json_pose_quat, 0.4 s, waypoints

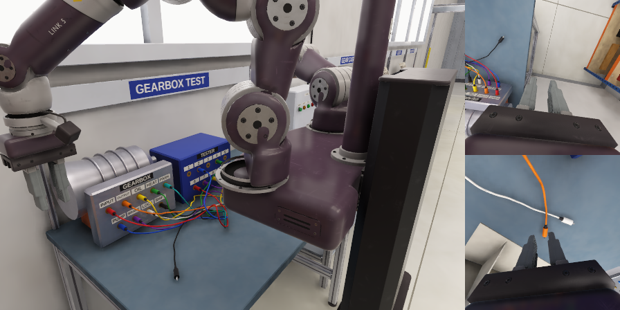R 406 -388 943, -11 -16 -98, 83 -55 0, 25. L 329 422 1177, 0 0 -100, -1 100 0, 25. Base. Camera -201 578 1431, 58 -73 -36, -79 -62 0
{"right": {"position": [0.406, -0.388, 0.943], "rotation": [0.046, 0.877, 0.470, -0.085], "gripper": 0.025}, "left": {"position": [0.329, 0.422, 1.177], "rotation": [0.002, 0.005, -1.000, 0.000], "gripper": 0.025}, "base": [0.000, 0.000, 0.000]}

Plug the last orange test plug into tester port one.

{"right": {"position": [0.400, -0.407, 0.916], "rotation": [0.036, 0.913, 0.400, -0.079]}}
